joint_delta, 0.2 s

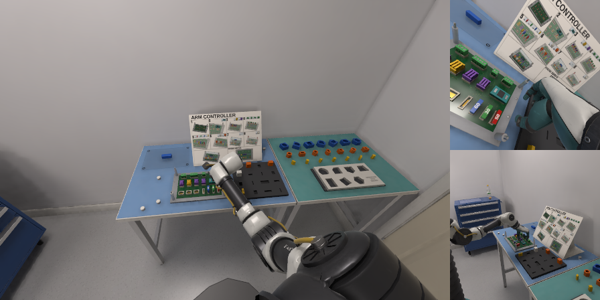R joints 20 16 78 -2 -64 29, 541 -401 83, 0 0 -100, 87 -50 0, 24, tips 15 20 124, 15 74 126, 6 44 74, -10 40 66, -21 39 60. Torso joints 390. Base. Head -36 40. Camera 68 -54 761, 61 -45 -65, -59 -81 1

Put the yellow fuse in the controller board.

R450543551540496510500t499500500i500500500m500500500r500500500l500501500 B500500500
